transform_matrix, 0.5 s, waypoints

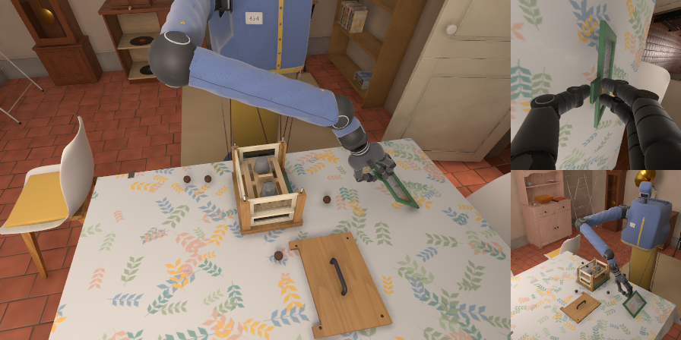R 742 301 93, -1 61 -79, -1 79 61, 13, tips 0 -19 176, 15 17 178, -15 17 178. Base. Camera 1288 -224 785, -67 11 -73, 16 99 0
matrix: -1.000 -0.006 -0.006 0.742 -0.008 0.791 0.612 0.301 0.001 0.612 -0.791 0.093; gripper: 0.013; thumb: 0.000 -0.019 0.176; index: 0.015 0.017 0.178; middle: -0.015 0.017 0.178
base: 0.000 0.000 0.000

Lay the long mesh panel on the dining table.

matrix: -1.000 -0.006 -0.005 0.741 -0.008 0.791 0.611 0.275 0.000 0.611 -0.791 0.038; gripper: 0.035; thumb: 0.000 -0.030 0.176; index: 0.015 0.028 0.178; middle: -0.015 0.028 0.178
